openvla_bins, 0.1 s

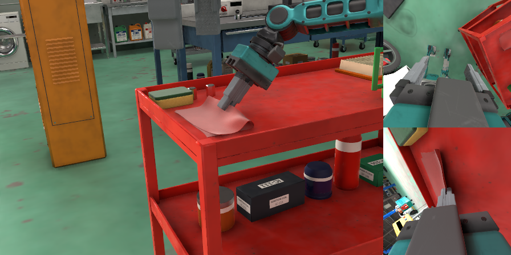R 74 -47 870, -56 83 7, 77 48 42, 2. L -2 -106 443, 7 94 33, 40 -33 85, 94. Camera 1094, -7 -94 -33

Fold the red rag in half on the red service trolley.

134 125 133 128 128 128 0 128 128 128 128 128 128 255
